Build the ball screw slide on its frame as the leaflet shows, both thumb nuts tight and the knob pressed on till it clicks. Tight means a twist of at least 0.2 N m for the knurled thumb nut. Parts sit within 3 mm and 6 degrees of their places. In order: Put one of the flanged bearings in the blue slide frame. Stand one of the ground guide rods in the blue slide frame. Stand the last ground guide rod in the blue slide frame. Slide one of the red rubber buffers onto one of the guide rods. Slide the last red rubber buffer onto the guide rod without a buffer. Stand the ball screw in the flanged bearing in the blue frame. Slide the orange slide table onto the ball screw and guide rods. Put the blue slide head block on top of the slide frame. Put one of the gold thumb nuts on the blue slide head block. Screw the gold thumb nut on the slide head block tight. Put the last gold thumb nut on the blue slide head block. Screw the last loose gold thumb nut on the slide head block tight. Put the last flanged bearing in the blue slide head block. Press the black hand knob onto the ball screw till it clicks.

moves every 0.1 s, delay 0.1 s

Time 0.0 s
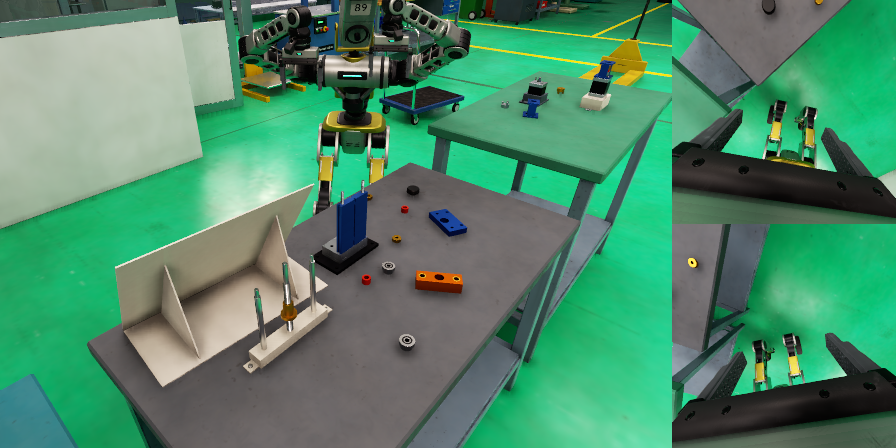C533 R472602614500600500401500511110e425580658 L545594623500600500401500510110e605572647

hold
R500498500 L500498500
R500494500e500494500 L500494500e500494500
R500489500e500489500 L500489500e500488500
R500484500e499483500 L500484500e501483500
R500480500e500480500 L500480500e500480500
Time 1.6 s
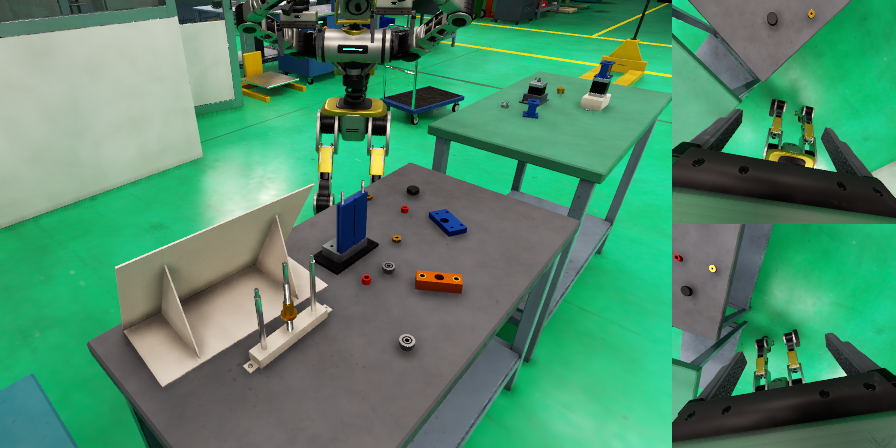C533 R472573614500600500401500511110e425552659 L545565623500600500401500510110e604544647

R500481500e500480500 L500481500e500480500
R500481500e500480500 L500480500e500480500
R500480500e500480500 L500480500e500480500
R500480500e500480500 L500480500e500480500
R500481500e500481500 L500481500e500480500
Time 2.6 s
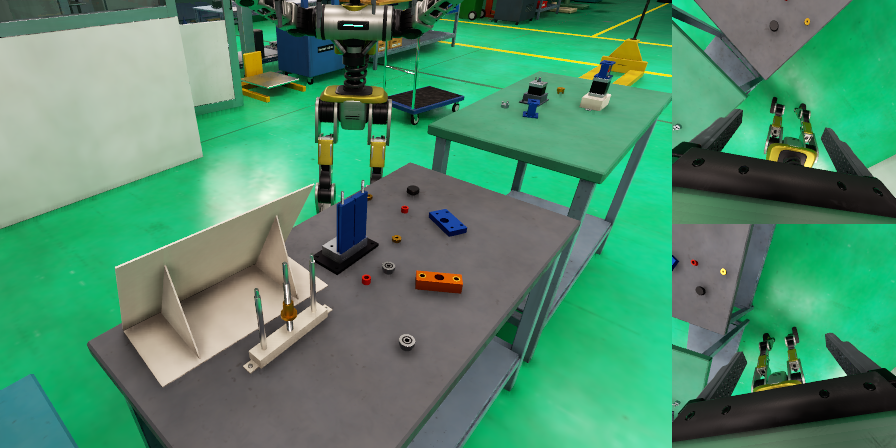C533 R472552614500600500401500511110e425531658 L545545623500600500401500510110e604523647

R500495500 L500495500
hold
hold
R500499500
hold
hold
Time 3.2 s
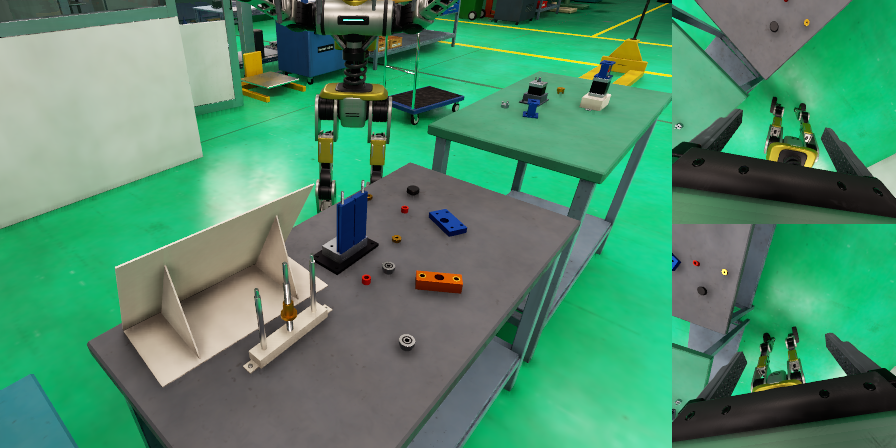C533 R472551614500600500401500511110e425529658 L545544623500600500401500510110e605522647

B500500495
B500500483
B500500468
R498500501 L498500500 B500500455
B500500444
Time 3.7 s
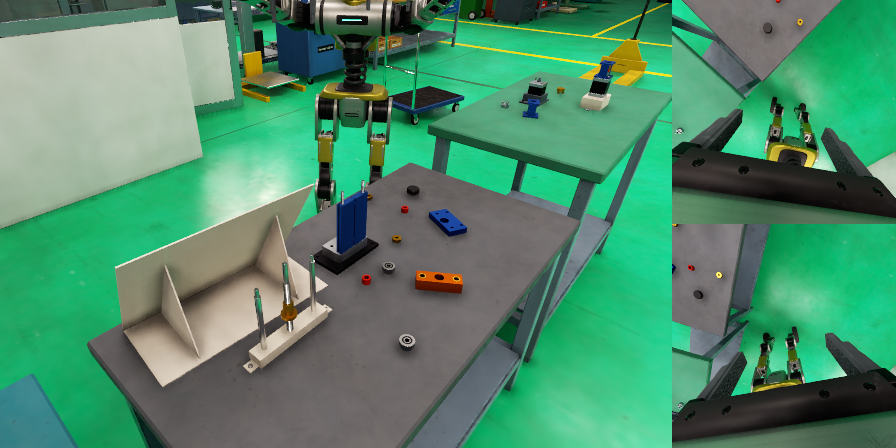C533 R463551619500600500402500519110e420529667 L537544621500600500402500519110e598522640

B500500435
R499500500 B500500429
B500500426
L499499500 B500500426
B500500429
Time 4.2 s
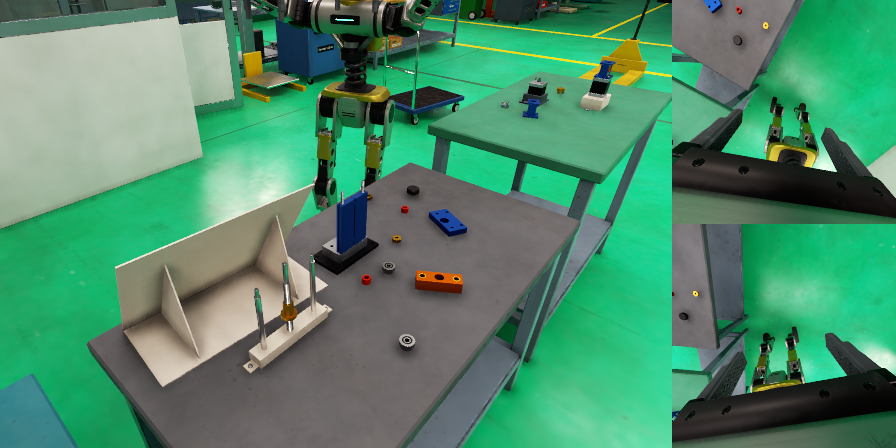C533 R438551637500600500410500544110e409529695 L510544620500600500410500544110e574522622

B500500434
L501500500 B500500443
B500500454
B500500466
R501499499 B500500480
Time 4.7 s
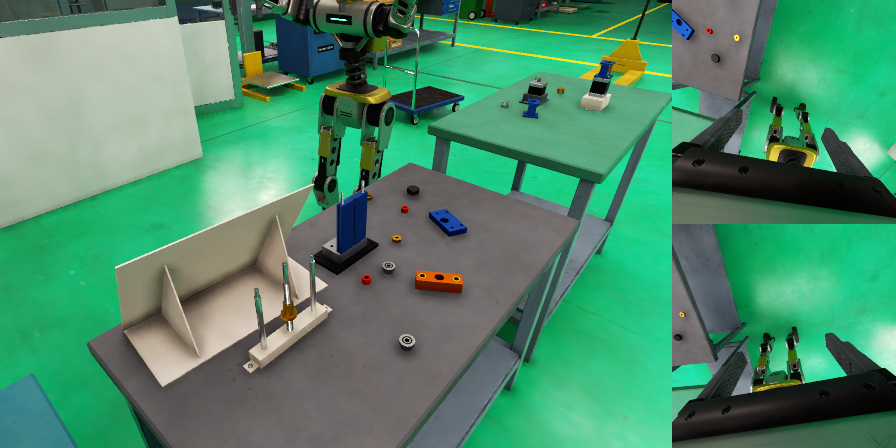C533 R423551655500600500421500561110e406529717 L490544624500600500420500560110e554522613

L501500500
R502500499 L502500499
R501500499
L500500500
hold
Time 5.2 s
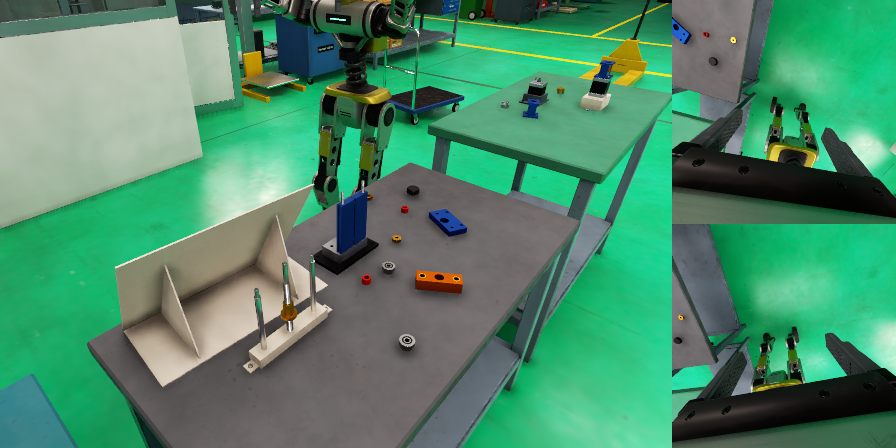C533 R423551655500600500421500562110e406529718 L490544624500600500421500561110e553522613

hold
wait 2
B503500500
B508500501
B515500502
B522500503
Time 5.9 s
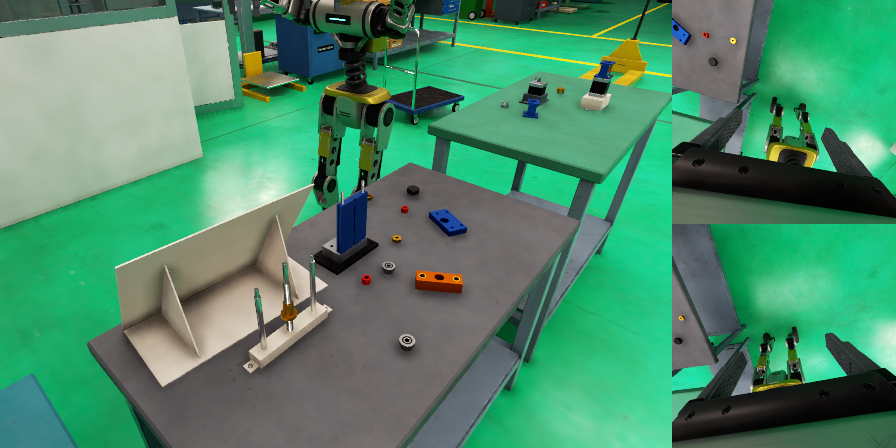C533 R422551654500600500421500562110e404529715 L489544623500600500421500561110e551522611

B528500504
B535500505
B541500506
B546500507
B551501508
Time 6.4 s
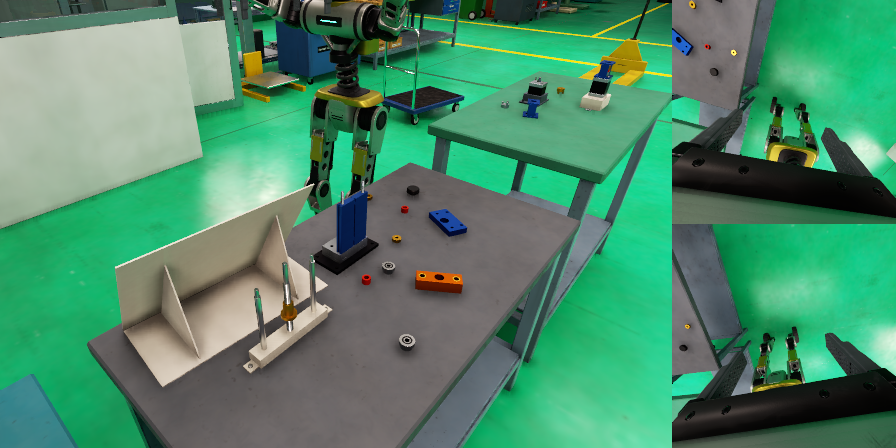C533 R412551638500600500420500560110e392529697 L479544608500600500420500560110e541522596

B556501508
B561501509
B564500509
B567500510
B570501510
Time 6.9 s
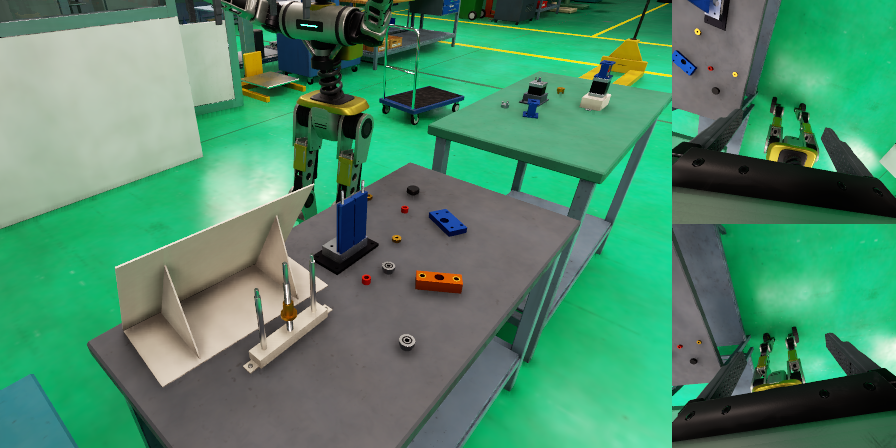C533 R396551609500600500418500558110e374529667 L464544581500600500418500557110e526522570

B572501510
B573501511
B573501511
B574501511
B573500510
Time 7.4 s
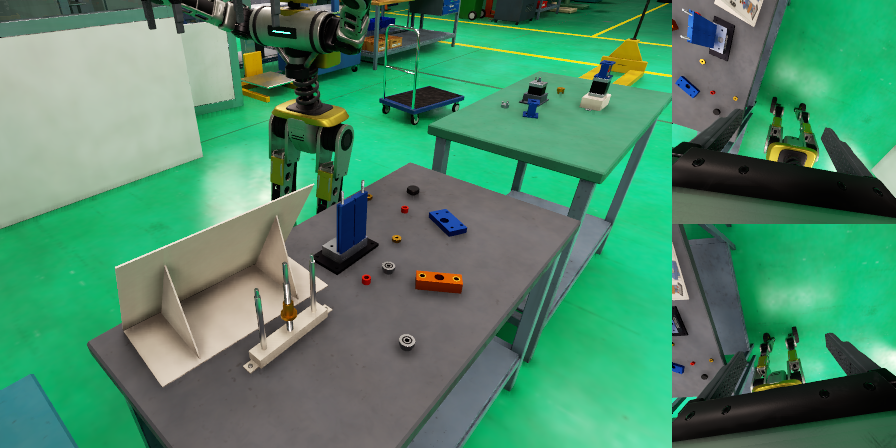C533 R377551573500600500416500554110e353529629 L446544548500600500416500554110e509522539

B572500510
B570501510
B568501510
B565501510
B561500509
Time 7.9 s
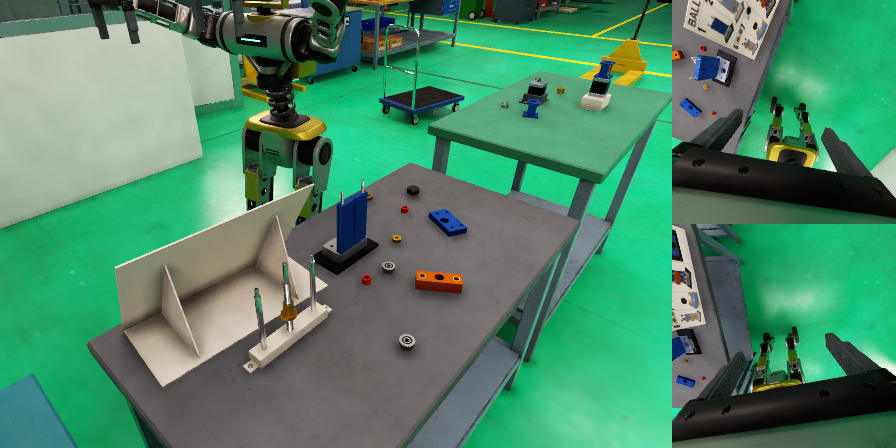C533 R360551537500600500414500551110e334529593 L430544515500600500414500551110e493522509

B556500508
B551500507
B547501507
B542500506
B535500505
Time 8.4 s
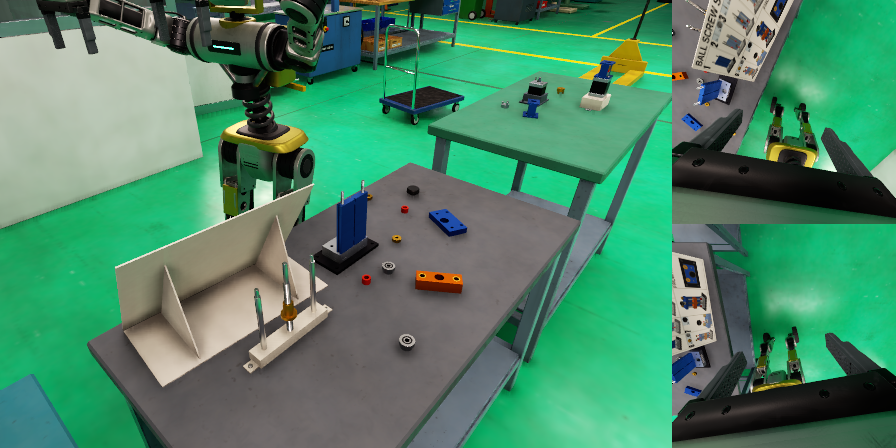C533 R348551510500600500413500549110e321529567 L419544490500600500412500548110e482522487

B529500504
B523500503
B516500503
B509500502
hold
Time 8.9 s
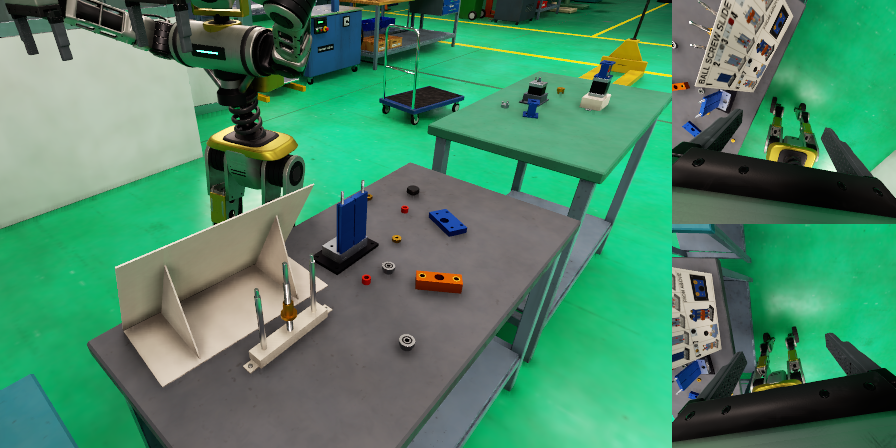C533 R343551497500600500412500547110e316529556 L414544478500600500412500547110e478522478

hold
hold
hold
hold
R494508506e494498511 L509507493499499500460e513499502
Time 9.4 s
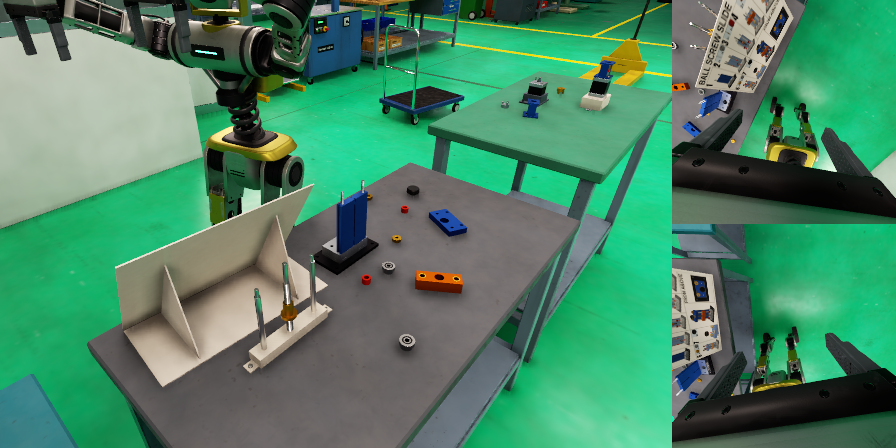C533 R343551497500600500412500547110e316529556 L414544478500600500412500547110e478522478

R488517513499500501500e488497523 L519515487499497501460e527499506
R481525520498500501500e482498535 L527522481498495501460e538500509
R475531525e479505540 L533526477497494501478e540506508
R472534528498500500500e478514541 L535529475497493501500e539516505
R472535527498500501500 L534531475497493502500e537524503
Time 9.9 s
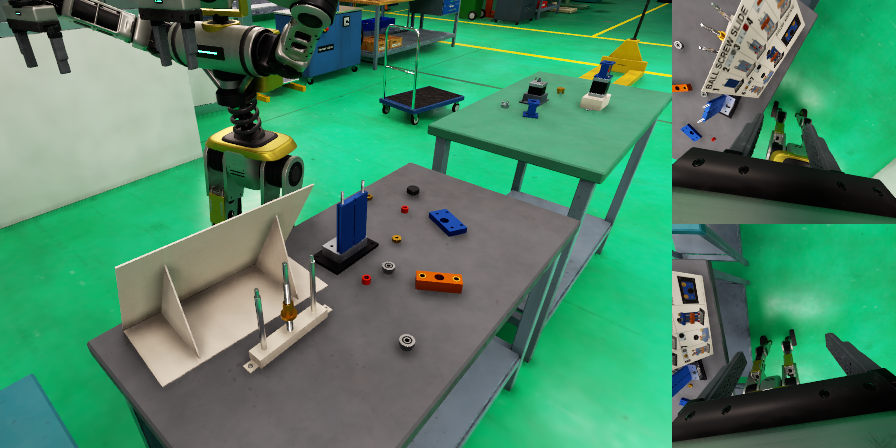C533 R334563507499600498412500547110e306531574 L427554469498600496408500540055e497525481

R472534527498500502500 L535532473496492502500e535526504
R472534527497500502500 L537530472496491501500e534525507
R473535527497500501500 L538530472496491501500
R473535527498500501500 L536531472495491501500
R473535527498500502500 L536531473495490500500
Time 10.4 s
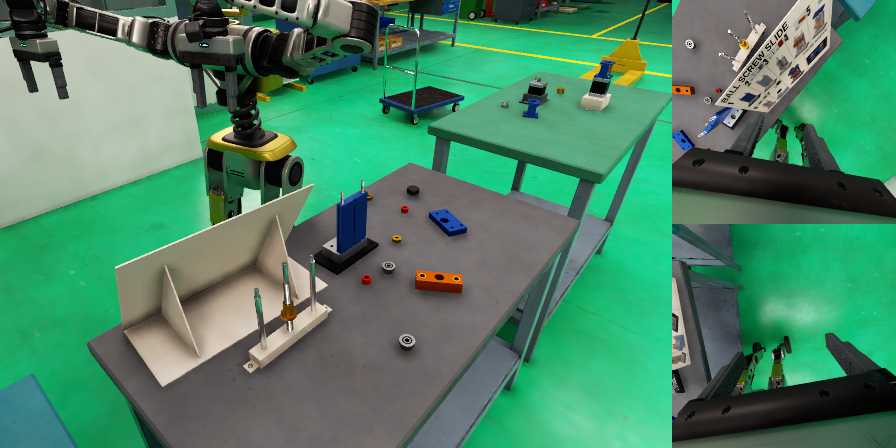C533 R319582521497600492412501547110e299544595 L446571454496599489403499525055e514539485

R473536527498500502500 L536530473495490500500
R473535527498500501500 L537530473495490501500
R473532526498500501500 L537530473494490501500
R479526522 L537531474494489500500
R485518516 L537531476494489500500
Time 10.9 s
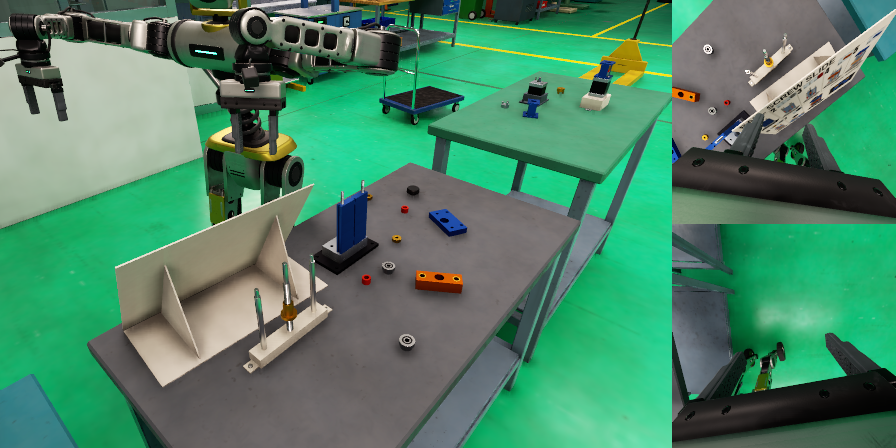C533 R305600535494599488412500547110e301556614 L466587440498598479400499507055e525551492

R492510508 L538531476495489500500
L539531476495489499500
L539532476494489499500
L538534477494490499500
L537534479495490499500
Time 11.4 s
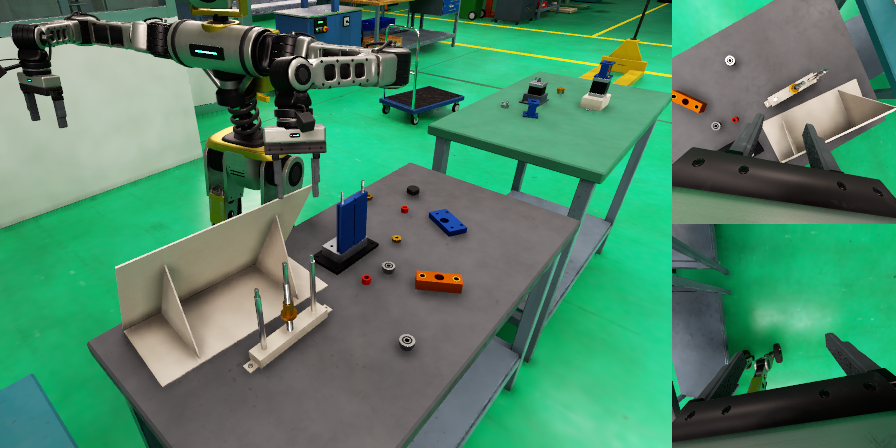C533 R302604538494599488412500547110e302557617 L486604427504595470401500486055e531558498

L536533479495490499500
L536533479494490499500
L537533479494490499500
L537534480495490498500
L536535481496490498500
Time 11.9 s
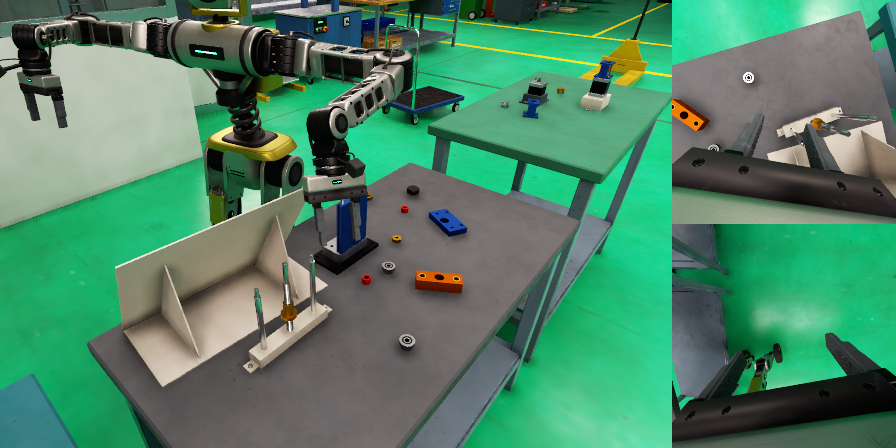C533 R302604538494599488412500547110e302557617 L506623416512592463405500468055e532560499

L536535481496491499500
L536535482495492499500
L535536483495492498500
L533538484496492498500
L531541485497493499500
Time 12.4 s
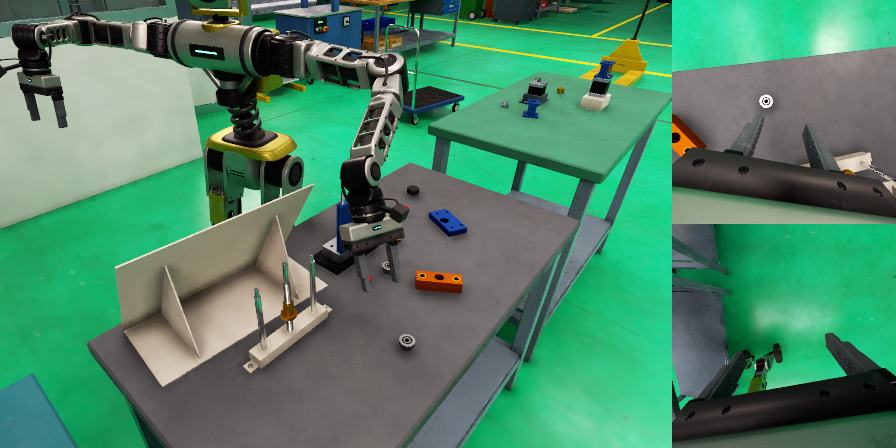C533 R302603538494599488412500547110e302557617 L526642406522589459411500454055e526563492

L528541486497494499500
L519535490497495499500
L509527494
R500500500499500500500 L502515497
L500505499
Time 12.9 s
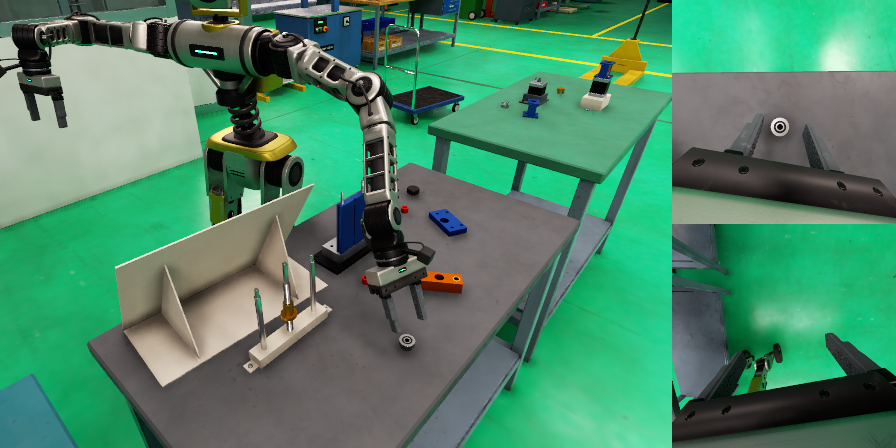C533 R302604538494599488412500547110e302557617 L537660402527587458416500446055e517571484

hold
hold
L499511499
L500521499
R500500500 L500524500
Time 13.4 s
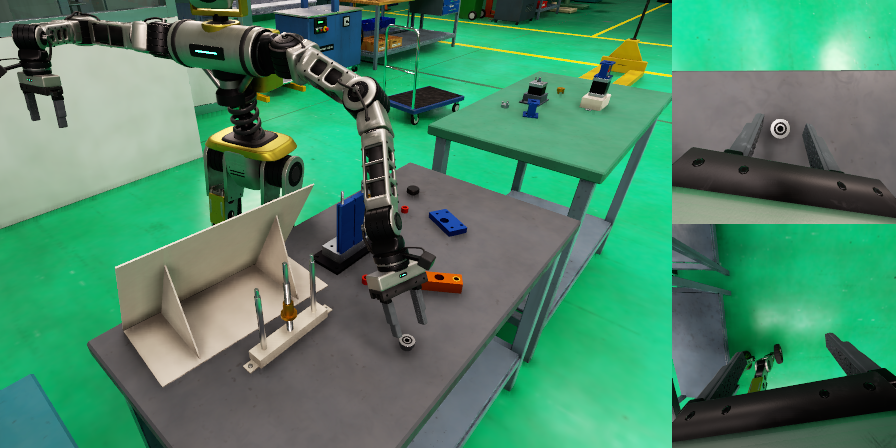C533 R302603538494599488412501547110e302557617 L537663401527587457416500446055e514575483

L501518501
L499510500
L500504500
hold
hold
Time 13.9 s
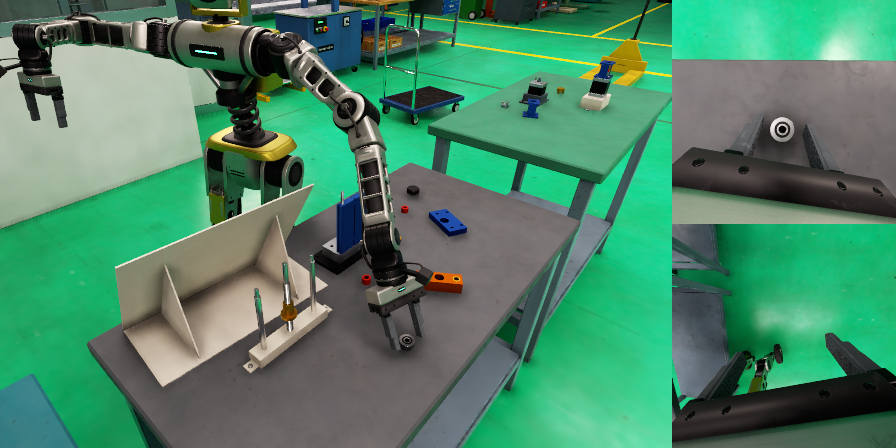C533 R302603538494599488412501547110e302557617 L537670401527587457416500446055e511579482

L500499500500499500460
L500499500500499500460
L500500500500500500460
L500500500500500500490
L500498500500500500490
